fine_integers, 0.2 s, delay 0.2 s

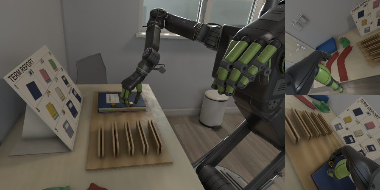R 468 -204 51, 0 -1 -100, 97 24 0, 28, tips 15 25 124, 24 68 125, 6 69 125, -10 40 66, -21 39 59. L 442 297 342, 0 0 -100, -100 0 0, 96, tips 15 12 123, 21 -106 124, 4 -106 125, -13 -107 122, -28 -104 102. Base. Camera 760 540 466, -38 -82 -43, -92 39 6
46796,-20444,5051,19348,24671,-172,2840,1480,2519,12425,2350,6848,12547,582,6869,12515,-985,3978,6586,-2114,3920,5919,44202,29738,34208,22202,-22199,-2,9600,1503,1197,12309,2111,-10565,12424,400,-10618,12530,-1255,-10691,12154,-2815,-10436,10223,0,0,0

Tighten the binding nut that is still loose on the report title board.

47023,-20598,4970,14403,27861,20,1821,1480,3019,12425,2350,6348,12547,582,6369,12515,-987,3976,6588,-2043,3842,5862,44270,29752,34164,22205,-22198,-23,9600,1500,1196,12309,2112,-10564,12424,400,-10618,12530,-1256,-10692,12154,-2815,-10435,10223,-2,4,0
